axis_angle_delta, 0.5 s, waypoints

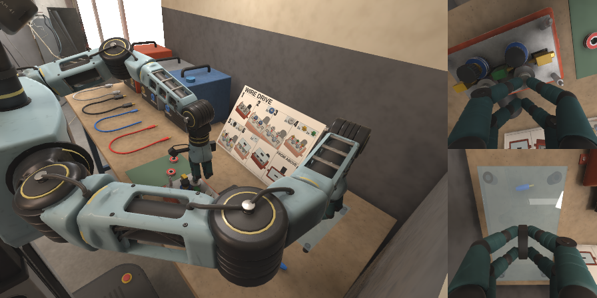R 537 -439 997, 0 0 -100, 1 100 0, 7, tips 19 -11 130, 19 12 131, -19 12 131, -19 -11 130. L 418 -111 944, 3 -2 -100, 35 93 0, 3, tips 18 13 130, 19 -7 129, -19 -8 131, -19 5 131. Base. Camera 87 -562 1456, 56 59 -58, 75 -65 6

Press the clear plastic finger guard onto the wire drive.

right position: 0.0 0.0 0.1; rotation: -0.35 0.41 0.84 0.6; gripper: 0.0; thumb: 0.0 2.5 -1.5; index: 0.0 -4.0 -3.1; middle: 0.0 -3.6 -2.6; ring: 0.0 3.3 -2.1
left position: -0.1 0.0 -0.4; gripper: 0.2; thumb: 0.0 0.0 0.0; index: 0.0 0.1 0.0; middle: 0.0 0.6 -0.2; ring: 0.0 -0.6 -0.2
base: 0.0 0.0 0.0
